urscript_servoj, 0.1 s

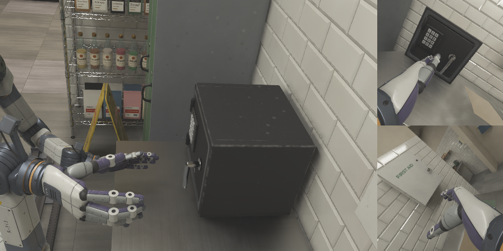R joints 49 29 23 130 15 -93 90, 511 -442 491, 96 27 1, 27 -96 3, 96, tips 15 -12 123, 21 106 124, 4 106 125, -13 107 122, -28 104 102. L joints 14 17 -51 114 -46 -50 134, 543 -24 85, 66 -71 -25, -75 -62 -22, 29, tips 56 -104 74, 27 -143 97, 5 -153 102, -18 -144 98, -39 -121 88. Torso joints 730. Base. Camera 508 -929 963, 16 80 -58, 99 -12 11
servoj([0.8546, 0.5009, 0.4065, 2.2696, 0.2582, -1.6292, 1.5628]) # right
rq_move(0) # right
set_thumb([0.015, -0.012, 0.123]) # right
set_index([0.021, 0.106, 0.124]) # right
set_middle([0.004, 0.106, 0.125]) # right
set_ring([-0.013, 0.107, 0.122]) # right
set_little([-0.028, 0.104, 0.102]) # right
servoj([0.2450, 0.3014, -0.8903, 1.9889, -0.8017, -0.8788, 2.3324]) # left
rq_move(177) # left
set_thumb([0.056, -0.104, 0.074]) # left
set_index([0.027, -0.143, 0.097]) # left
set_middle([0.005, -0.153, 0.102]) # left
set_ring([-0.018, -0.144, 0.098]) # left
set_little([-0.039, -0.121, 0.088]) # left
set_torso([0.730])
set_base([0.000, 0.000, 0.0000])

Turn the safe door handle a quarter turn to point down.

servoj([0.8535, 0.5005, 0.4071, 2.2687, 0.2578, -1.6280, 1.5626]) # right
servoj([0.2384, 0.3058, -0.8928, 1.9974, -0.8113, -0.8792, 2.3254]) # left
rq_move(178) # left
set_thumb([0.055, -0.104, 0.075]) # left
set_ring([-0.018, -0.145, 0.098]) # left
set_little([-0.040, -0.123, 0.085]) # left
set_base([0.000, 0.000, -0.0001])
